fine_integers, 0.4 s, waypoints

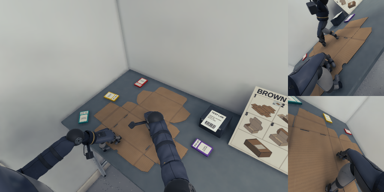R 602 26 865, 3 1 -100, 78 63 3, 96, tips 15 -9 122, 21 106 124, 4 107 125, -13 107 122, -28 104 102. L 431 150 848, 12 -7 -99, -85 51 -14, 14, tips 17 -26 106, 17 -67 108, 7 -44 74, -10 -40 66, -22 -39 59. Base. Camera 112 -276 1655, 61 39 -69, 47 -88 -9
60223,2642,86543,13412,28187,313,9600,1510,-928,12224,2108,10568,12423,387,10691,12546,-1253,10674,12161,-2816,10441,10220,43060,14951,84810,-15095,26676,-1807,1443,1702,-2585,10605,1740,-6684,10787,651,-4372,7437,-979,-4008,6576,-2151,-3936,5937,0,0,0

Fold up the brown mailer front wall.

60053,2410,85199,13457,28363,1,8548,1745,-808,12266,2112,10562,12425,584,9810,12640,-1256,10666,12164,-2816,10434,10224,43766,14907,84144,-15050,26703,-1881,0,1534,-3396,10552,1739,-6691,10791,651,-4375,7450,-982,-4006,6498,-2116,-3966,5900,-7,0,4
